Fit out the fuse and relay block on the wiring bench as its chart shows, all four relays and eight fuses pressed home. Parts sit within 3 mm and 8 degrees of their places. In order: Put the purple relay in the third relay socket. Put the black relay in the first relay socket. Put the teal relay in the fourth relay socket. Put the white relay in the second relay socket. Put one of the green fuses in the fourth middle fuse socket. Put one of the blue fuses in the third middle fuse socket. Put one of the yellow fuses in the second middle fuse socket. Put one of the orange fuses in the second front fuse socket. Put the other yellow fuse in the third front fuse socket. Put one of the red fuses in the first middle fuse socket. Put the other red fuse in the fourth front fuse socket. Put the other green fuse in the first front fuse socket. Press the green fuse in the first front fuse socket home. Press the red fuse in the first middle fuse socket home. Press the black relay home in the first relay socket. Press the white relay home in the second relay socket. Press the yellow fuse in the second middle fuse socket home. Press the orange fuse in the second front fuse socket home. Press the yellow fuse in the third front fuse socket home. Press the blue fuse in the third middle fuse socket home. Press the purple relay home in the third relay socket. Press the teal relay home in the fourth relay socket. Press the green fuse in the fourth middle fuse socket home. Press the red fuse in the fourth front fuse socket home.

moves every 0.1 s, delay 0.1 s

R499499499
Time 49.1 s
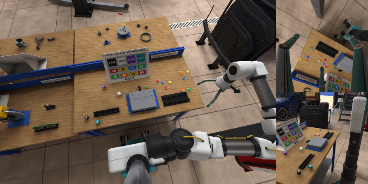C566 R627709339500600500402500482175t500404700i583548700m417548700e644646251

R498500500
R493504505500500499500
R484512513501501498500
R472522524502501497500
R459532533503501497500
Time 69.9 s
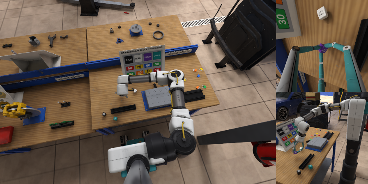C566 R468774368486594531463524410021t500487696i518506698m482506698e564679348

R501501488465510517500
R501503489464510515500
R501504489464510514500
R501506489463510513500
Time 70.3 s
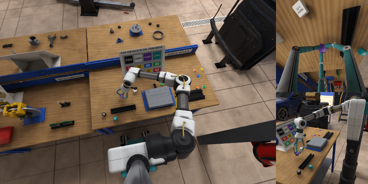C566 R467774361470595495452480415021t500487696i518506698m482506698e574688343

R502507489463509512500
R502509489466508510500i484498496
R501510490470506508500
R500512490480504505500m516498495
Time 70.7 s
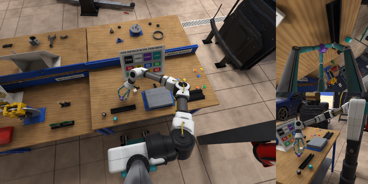C566 R467776356456581461449442437021t500488696i518506698m482506698e574699338

R499513491489502503500i484497495
R499513492496501501500
R499511495
R499508497
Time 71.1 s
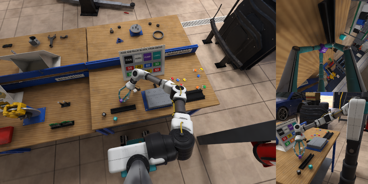C566 R466779352450570449450429451021t500488696i518507698m482506698e571706335

R499506499i488498497m512498497
R499502499i496499499m504499499
R499499498t500499500i501500500m499500500
R500497498t500498500i501500500m499501500
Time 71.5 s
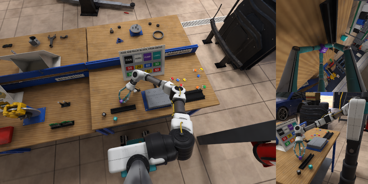C566 R466781352450570449450429451021t500488696i518507699m482507698e570707335

R500495499t500497500i501501500m499501500
R500491499t500497500i502501500m498501500
R499485499t500493501i504504500m496503500
R499478499t500486502i508507500m492507500
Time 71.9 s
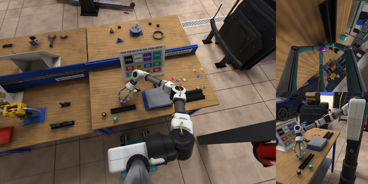C566 R467781352450570449450429451026t500485696i520508699m480508699e571706335

R499473500500500499500t500493502i501504500m499504500
R499475498504500495500t500492502i503504501m497504501
R497479496510501489500
R495485494516501483500
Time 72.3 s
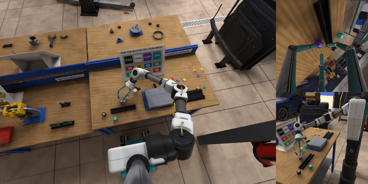C566 R467773352451572450449430450043t500473699i525514699m475513699e573703337

R493489492521502478500m499501500
R492494491525502474500t500499500m500501500
R491498490527502472500
R492501491526502474500
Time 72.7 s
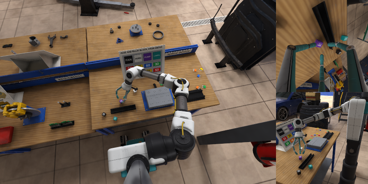C566 R466771351468589468435455439049t500469699i527515700m473515700e571691343

R493502493523502477500e454465516
R496504495517502483500
R497504497512501488500
R499503498
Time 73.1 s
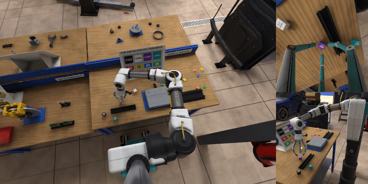C566 R466772351494600494426491433050t500469699i527515700m473516700e557679349

R500501499503500497500
R500500499
hold
hold
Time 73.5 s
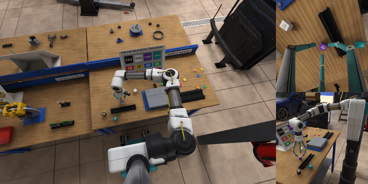C566 R467773351499600499425499433050t500469699i527515700m473516700e554677349

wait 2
R498503498500498500500
R498507497500496500500
R497512497500495500500
R497514497
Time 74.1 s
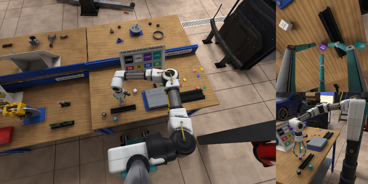C566 R466775351499600499427499432050t500469699i527515700m473516700e553678349

R498514497
R498512498t500503500i497499500m503498500
R499508498t500508500i492496500m508496500
R499505499t500512500i489494500m511494500
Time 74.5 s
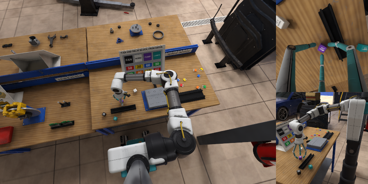C566 R466779350499600499429499430048t500469699i527515700m474515700e552680348

R500503499t500502499i497498499m502499499
Rt500505498i492496497m507496497
Rt500508497i487493495m513493495
Rt500511497i485491495m516491495
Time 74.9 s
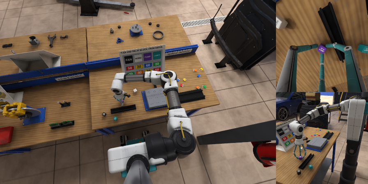C566 R466781350499600499429499430031t500478698i519511699m481511699e552681348

R499498499
R499495499t500508498i485494495
R499489499
R500484498m514494496
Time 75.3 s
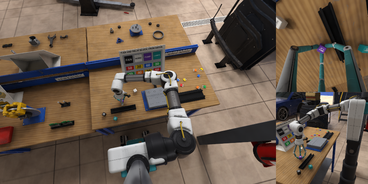C566 R466781350499600499429499430026t500481698i518508698m482509698e552681348

R500479498
R500478498
R499483499
R499490499m516493495
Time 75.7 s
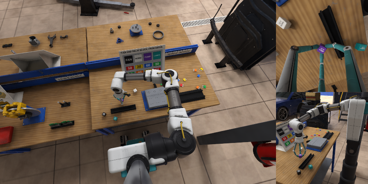C566 R466775350499600499429499430026t500482697i518509698m482509699e553678349

hold
hold
hold
R505492500500496499500
R513486502500491499500
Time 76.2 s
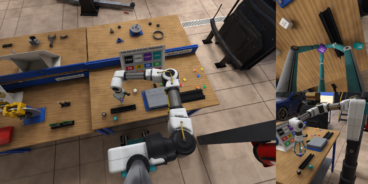C566 R466773350499600499429499430026t500482697i518509698m482509699e553677349

R523482505500482500500
R532483508500474500500
R539485510500465500500
R544487511500460500500
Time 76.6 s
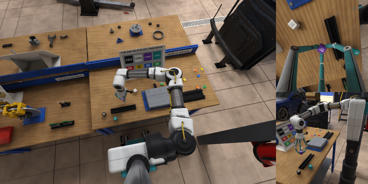C566 R473768352499600499441499419026t500482697i518509698m482509699e560674349

R547489511500457500500
R549490512500457499500i484494495m516494495e544485492
R550493512500456499500e545486489
R550494512499456499500
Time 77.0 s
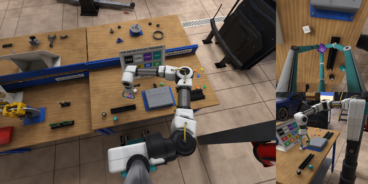C566 R488765356500600499484499401026t500482697i518509698m482509699e574669347

R550495514499456499500
R550496514499456499500
R550497514500456500500
R550497512500456500500
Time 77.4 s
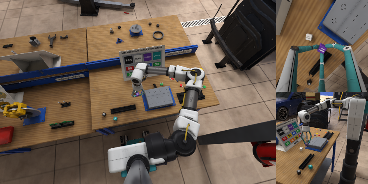C566 R504764361501600499533498406026t500482697i518509698m482509699e587667343

R551497511500456500500
R551496511500456500500
R551496512500456500500t500506499i484495495m517495495
R550497513499456500500
